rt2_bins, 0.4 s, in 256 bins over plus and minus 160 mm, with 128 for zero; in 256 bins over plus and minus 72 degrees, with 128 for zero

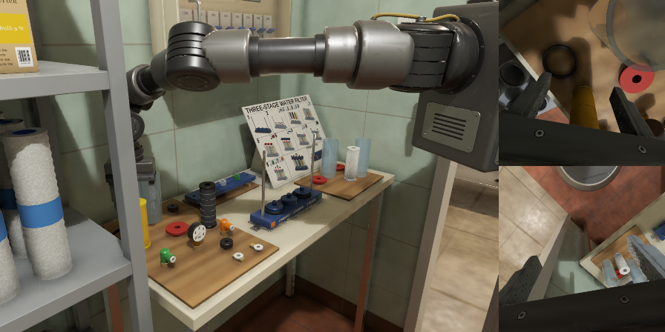R 291 -125 423, 0 0 -100, 0 100 0, 110. L 406 740 84, 0 -1 -100, -21 -98 1, 76. Base. Camera -445 726 481, 89 -30 -34, -31 -95 1

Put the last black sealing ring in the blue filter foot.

0 128 128 128 128 128 128 0 129 147 115 128 128 130 79 128 128 128
